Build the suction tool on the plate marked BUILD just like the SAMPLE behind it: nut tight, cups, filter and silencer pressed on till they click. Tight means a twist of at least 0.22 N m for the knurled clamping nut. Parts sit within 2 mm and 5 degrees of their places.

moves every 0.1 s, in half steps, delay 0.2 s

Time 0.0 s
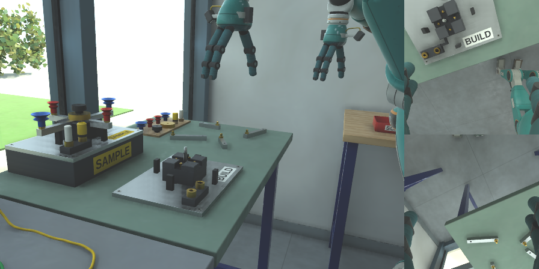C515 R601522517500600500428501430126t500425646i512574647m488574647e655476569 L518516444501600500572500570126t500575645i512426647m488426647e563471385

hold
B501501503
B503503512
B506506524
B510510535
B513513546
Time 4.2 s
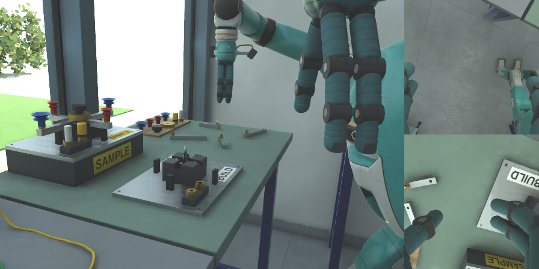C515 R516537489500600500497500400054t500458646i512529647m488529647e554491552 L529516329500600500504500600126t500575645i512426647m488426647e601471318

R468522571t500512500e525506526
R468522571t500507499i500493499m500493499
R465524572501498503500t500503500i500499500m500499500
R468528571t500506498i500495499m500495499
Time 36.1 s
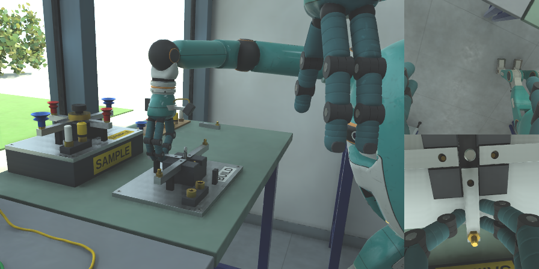C515 R479568449499600494461494408014t500485645i512516647m488516647e532509506 L529516329500600500504500600126t500575645i512426647m488426647e601471318

Rt500498500m500501500
R500496500t500496500i500503500m500503500
R501476503t500495500m500503500
R503452508i500503499m500503500
R510440534t500495500i500504499m500504500
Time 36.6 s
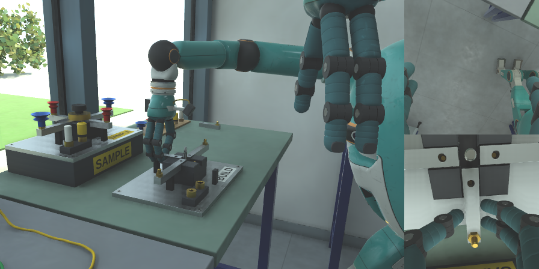C515 R479568449499600494461494408020t500481645i512519647m488519647e532509506 L529516329500600500504500600126t500575645i512426647m488426647e601471318

R519446568502502501500
R526462599502504501500i500503500e521472596
R532482617501504498500e531482610
R535498626501504498500e539492612
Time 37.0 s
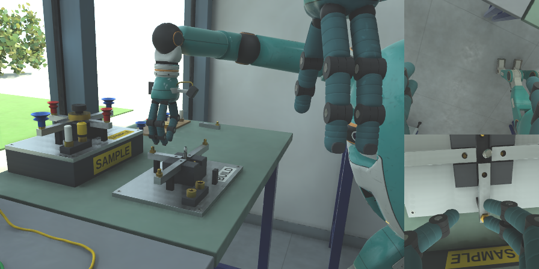C515 R481557456498600495461494408030t500476645i512523646m488523647e533503514 L529516329500600500504500600126t500575645i512426647m488426647e601471318

R535506626e546498607
R534508623503502499500e550500595
R534508623504504497500e559502591
R535508626504504497500e563498584
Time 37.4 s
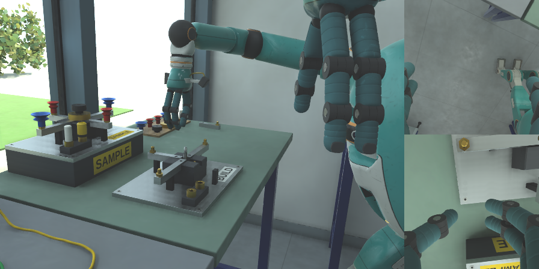C515 R488555483498600495459495409032t500475645i512524646m488524647e542501538 L529516329500600500504500600126t500575645i512426647m488426647e601471318

R536510624501504498500e566498577
R535508626501504498500e571500572
R535506626503504499500e572494561
R535508626503504499500
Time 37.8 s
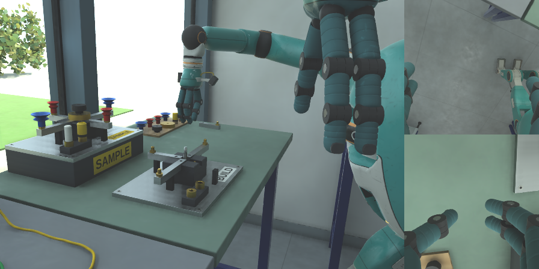C515 R495557509499600497456496410032t500475645i512524646m488524647e556501557 L529516329500600500504499600126t500575645i512426647m488426647e601471318

R535510626503504499500
R533508625503504499500
R533508625503504499500
R535508626503504499500
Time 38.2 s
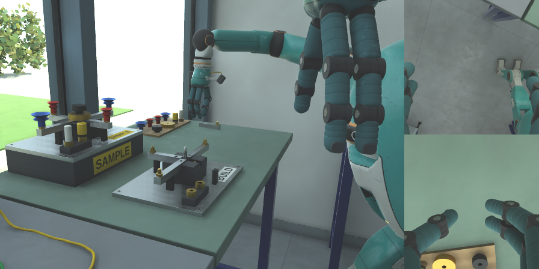C515 R503559536499600498453498412032t500475645i512524646m488524647e572500569 L529516329500600500504500600126t500575645i512426647m488426647e601471318

R535510621503504499500
R531516610
R525524596503502499500
R516534565
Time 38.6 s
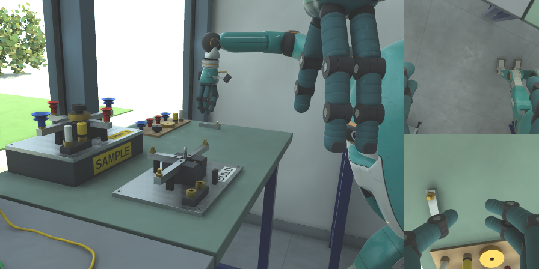C515 R509560560500600499451499413032t500475645i512524646m488524647e585499575 L529516329500600500504500600126t500575645i512426647m488426647e601471318

R508538533
R504528513
R500510504500502500500
R500500500
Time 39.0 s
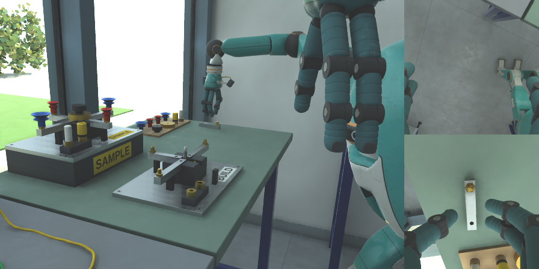C515 R514567578500600500450500413032t500475645i512524646m488524647e589500577 L529516329500600500504500600126t500575645i512426647m488426647e601471318

hold
hold
hold
R499524497t500502500i500499500m500498500
R497546496t500508498i500494499m500493498e490502497
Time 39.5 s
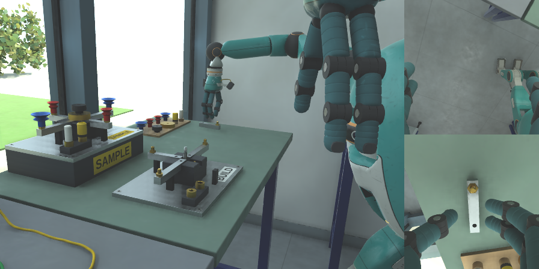C515 R514569578500600500449500414032t500475645i512524646m488524647e589500577 L529516329500600500504500600126t500575645i512426647m488426647e601471318

R497550496t500503500i500498500m500497500e492506498
R496538498t500509497i500493498m500492498e494508499
R501524498t500498501i500501501m500502501
hold
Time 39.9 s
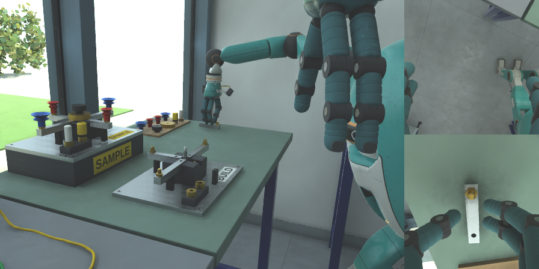C515 R514576578500600500449500414024t500480644i512521646m488520646e587501577 L529516329500600500504500600126t500575645i512426647m488426647e601471318

hold
Rt500502501i500497500m500496500
Rt500504500i500495500m500495500
Rt500505500i500495500m500495500
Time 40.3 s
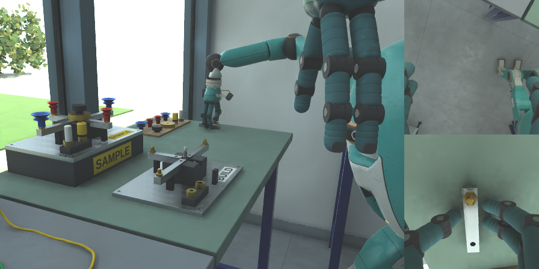C515 R514579577500600500449500414025t500478645i512521647m488521647e587502577 L529516329500600500504500600126t500575645i512426647m488426647e601471318

Rt500505500i500495500m500495500
Rt500504500i500495500m500495500
Rt500505500i500495500m500495500
Rt500499500i500498500m500500499
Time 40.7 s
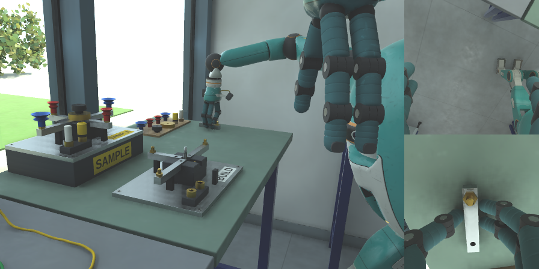C515 R514579577500600500449500414016t500483645i512516647m488516647e587502577 L529516329500600500504500600126t500575645i512426647m488426647e601471318

Rt500512495i500491496m500491496
Rt500524487i500482491m500481491
Rt500533480i500475487m500475487
Rt500531481i500476488m500475488
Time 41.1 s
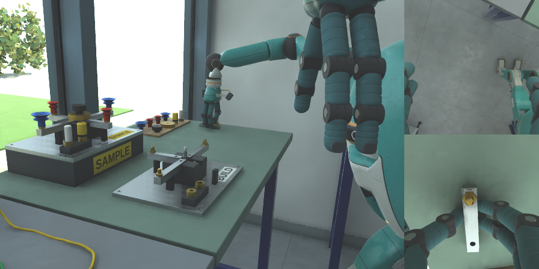C515 R514579577500600500449500414012t500485645i512513647m488514646e587502577 L529516329500600500504500600126t500575645i512426647m488426647e601471318

R500490500t500530482
R500478500
R500466500
R500462500
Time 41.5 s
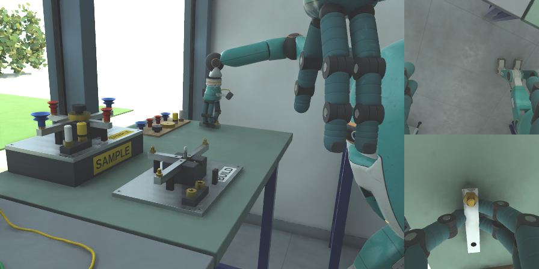C515 R514577577500600500449500414010t500487644i512513646m488513646e587502577 L529516329500600500504500600126t500575645i512426647m488426647e601471318

R500474500
R500490500
hold
hold
